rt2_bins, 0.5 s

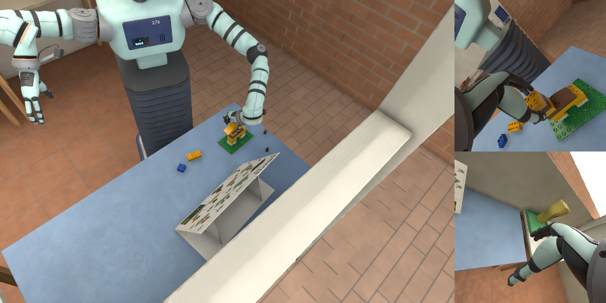R 450 -380 484, 0 0 -100, 94 -34 0, 81, tips 13 -10 103, 18 89 104, 3 89 105. L 438 252 136, -2 1 -100, 91 42 -2, 48, tips 13 -9 105, 18 -69 105, 3 -69 105. Camera 1169 -124 1156, -50 24 -83, 36 93 6

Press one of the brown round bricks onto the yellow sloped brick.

0 128 128 128 128 128 128 0 128 128 128 128 128 128 128 128 128 128 131 160 128 128 133 101 128 128 128 128 128 128 128 128 128
